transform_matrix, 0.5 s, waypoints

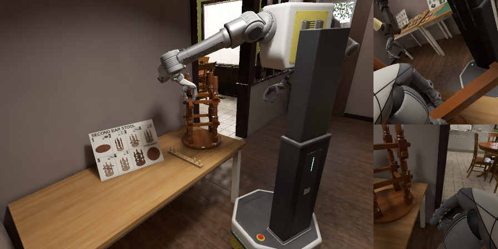R 390 -259 928, -9 50 -86, 99 17 0, 44, tips 14 21 134, 25 81 136, 6 81 135, -12 81 131. L 489 347 1003, -1 -2 -100, 43 90 -2, 14, tips 15 -31 133, 25 -61 135, 6 -61 135, -11 -61 131. Base. Camera -745 968 1411, 83 -39 -39, -44 -89 -4
right matrix: -0.148 0.985 -0.088 0.390 0.850 0.172 0.497 -0.259 0.505 -0.001 -0.863 0.928; gripper: 0.044; thumb: 0.014 0.021 0.134; index: 0.025 0.081 0.136; middle: 0.006 0.081 0.135; ring: -0.012 0.081 0.131
left matrix: -0.905 0.425 -0.009 0.489 0.425 0.905 -0.020 0.347 -0.001 -0.022 -1.000 1.003; gripper: 0.014; thumb: 0.015 -0.031 0.133; index: 0.025 -0.061 0.135; middle: 0.006 -0.061 0.135; ring: -0.011 -0.061 0.131
base: 0.000 0.000 0.000

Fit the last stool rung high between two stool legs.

right thumb: 0.014 0.020 0.134
left matrix: -0.905 0.424 -0.008 0.502 0.424 0.905 -0.021 0.341 -0.002 -0.022 -1.000 1.003; gripper: 0.000; thumb: 0.007 -0.060 0.123; index: 0.023 -0.047 0.129; middle: 0.006 -0.053 0.131; ring: -0.011 -0.058 0.130
